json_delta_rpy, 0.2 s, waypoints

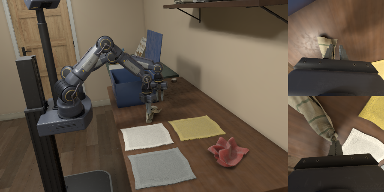R 533 -165 77, 1 0 -100, 51 -86 0, 2. L 652 3 87, 0 0 -100, 89 -45 0, 22. Base. Camera 247 -1635 711, 17 93 -33, 98 -20 -8

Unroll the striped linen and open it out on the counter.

{"right": {"position": {"x": -0.2, "y": 0.1, "z": -0.1}, "rotation": {"roll": -0.2, "pitch": 0.7, "yaw": 0.1}}, "left": {"position": {"x": -0.8, "y": -3.2, "z": -40.3}, "rotation": {"roll": 0.5, "pitch": -0.1, "yaw": -4.5}, "grip": 0.15}, "base": {"forward": -0.2, "left": 0.2, "turn_left": 0.0}}
